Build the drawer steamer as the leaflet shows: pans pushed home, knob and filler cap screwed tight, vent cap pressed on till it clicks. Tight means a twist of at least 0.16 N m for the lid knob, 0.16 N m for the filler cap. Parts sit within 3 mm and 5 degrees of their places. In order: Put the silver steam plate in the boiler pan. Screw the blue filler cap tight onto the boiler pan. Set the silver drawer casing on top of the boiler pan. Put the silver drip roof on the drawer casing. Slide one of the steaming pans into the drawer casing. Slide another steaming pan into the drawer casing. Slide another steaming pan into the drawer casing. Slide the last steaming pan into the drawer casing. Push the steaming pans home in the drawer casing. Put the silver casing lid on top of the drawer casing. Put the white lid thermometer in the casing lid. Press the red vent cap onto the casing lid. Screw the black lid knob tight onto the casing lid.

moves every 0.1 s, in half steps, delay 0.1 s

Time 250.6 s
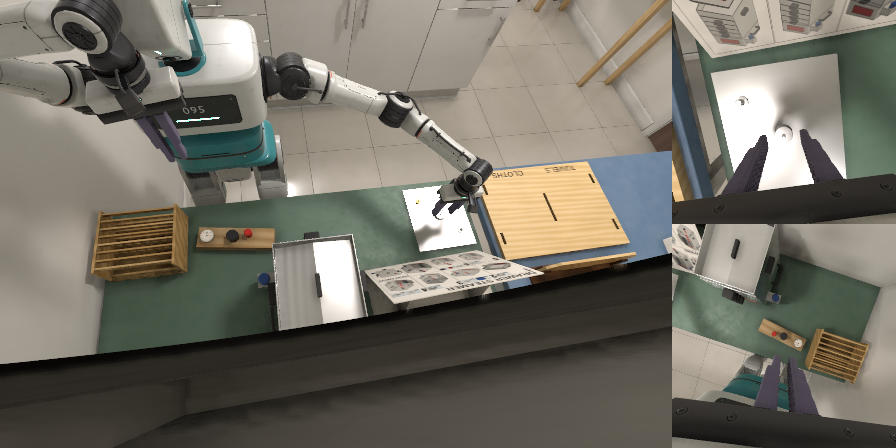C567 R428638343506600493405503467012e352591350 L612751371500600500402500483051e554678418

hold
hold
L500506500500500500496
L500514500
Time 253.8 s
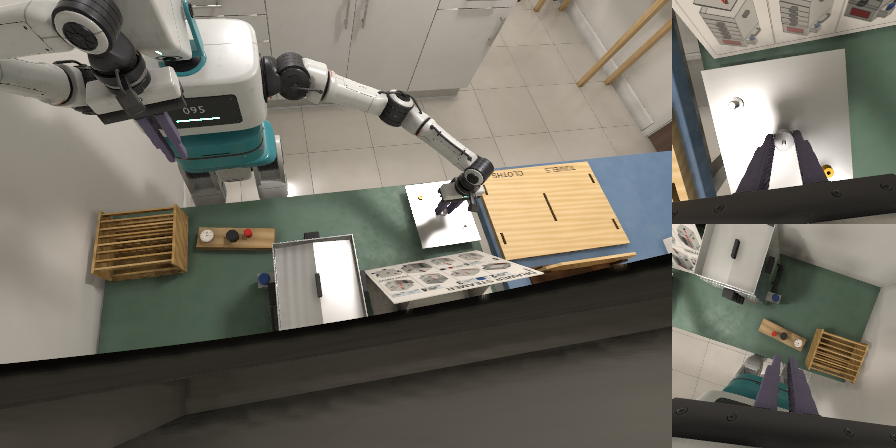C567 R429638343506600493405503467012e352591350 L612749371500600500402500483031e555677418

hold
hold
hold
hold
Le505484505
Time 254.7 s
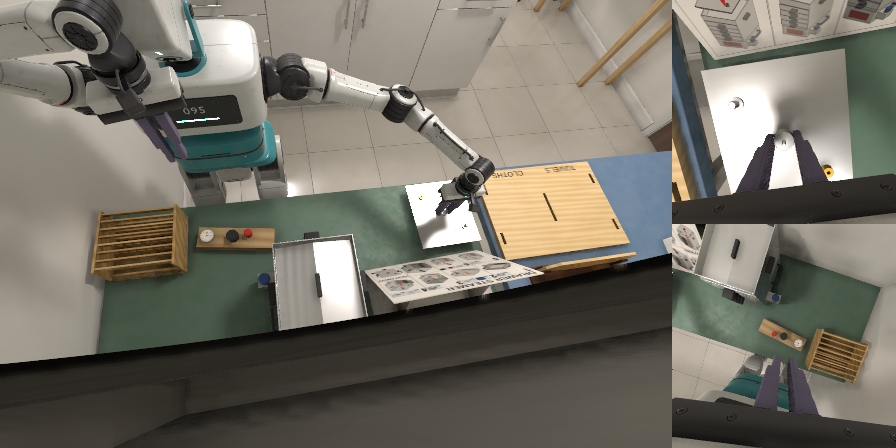C567 R429638343506600493405503467012e352591350 L612749371500600500402500483031e557670419

Le504476501
Le504478501
Le504480499
hold
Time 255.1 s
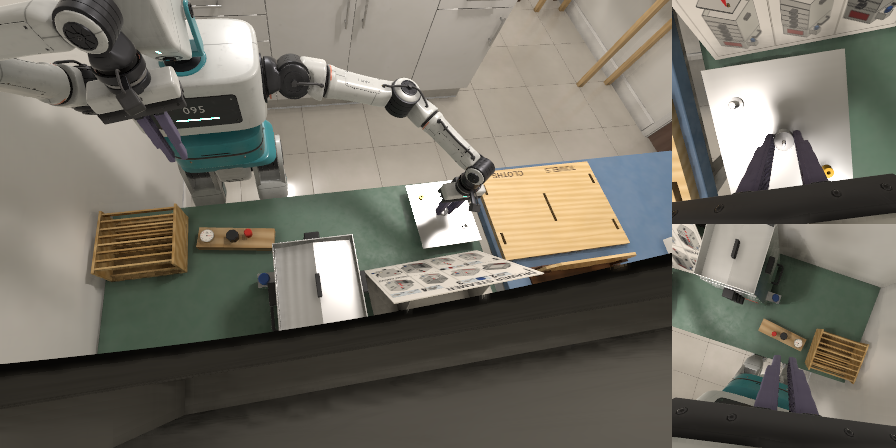C567 R429639343506600493405503468012e352591350 L612749371500600500402500483031e557666419

Le502482498
hold
Le502484498
hold
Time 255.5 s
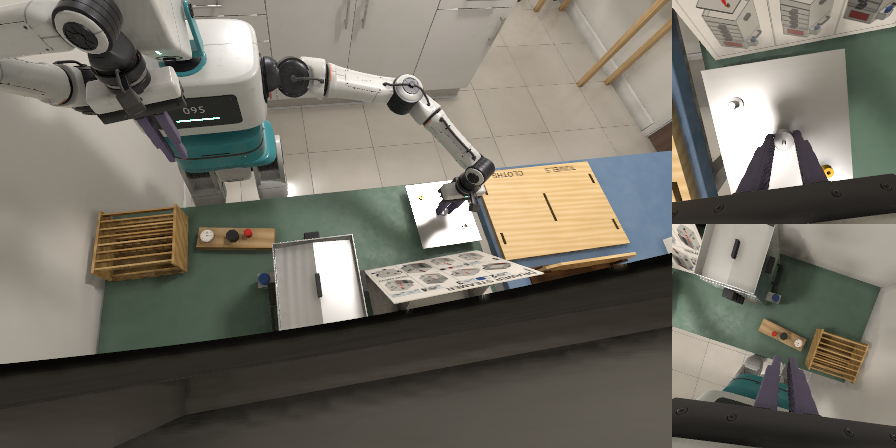C567 R429638343506600493405503467012e352591350 L612749371500600500402500483031e558663418

Le502486498
hold
Le500488498
hold
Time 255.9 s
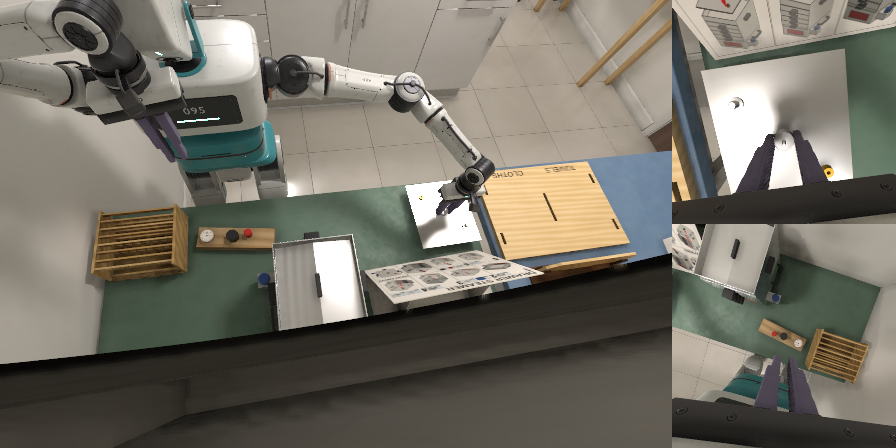C567 R429638343506600493405503467012e352591350 L612749371500600500402500483031e558660418

Le500488498
hold
Le502490500
Le501486496
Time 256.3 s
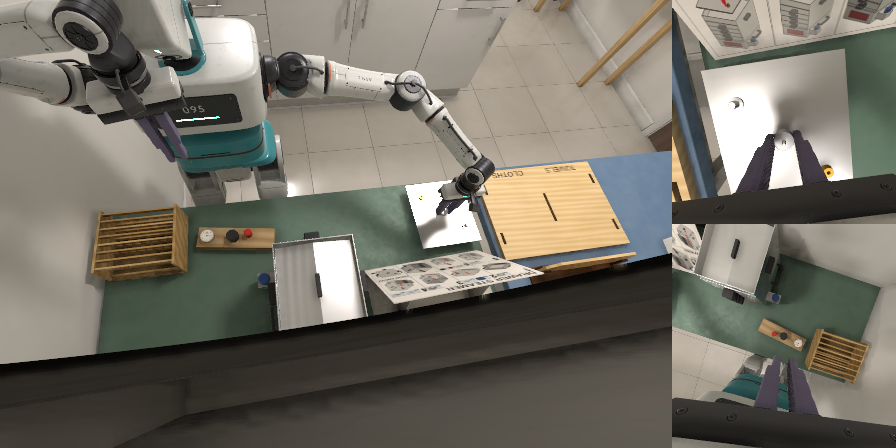C567 R429639343506600493405503468012e352591350 L612749371500600500402500483031e558659417

hold
hold
hold
hold
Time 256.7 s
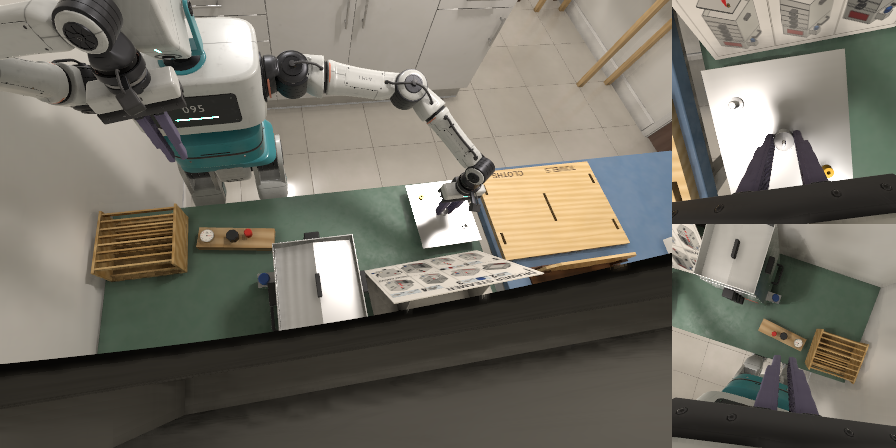C567 R429639343506600493405503468012e352590349 L612749371500600500402500483031e558657417

hold
L494488499
L486478497
L475464491
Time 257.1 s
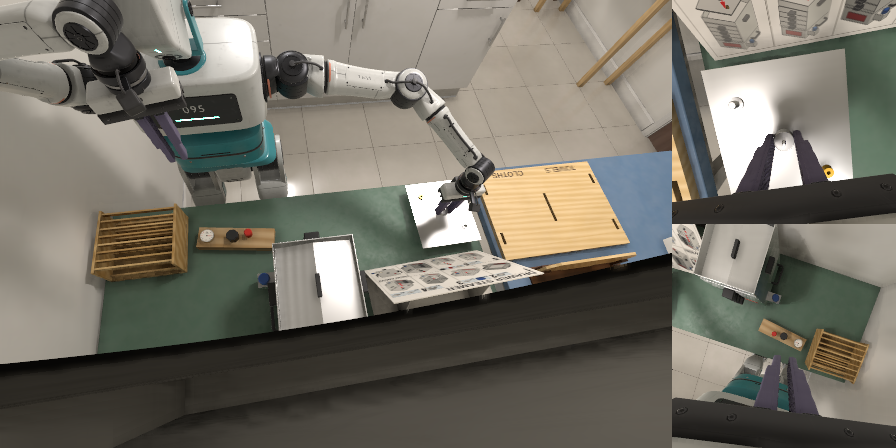C567 R429638343506600493405503467012e352590349 L611747370500600500402500483031e558656419

L466450484
L459442480
L455442481
L454442483
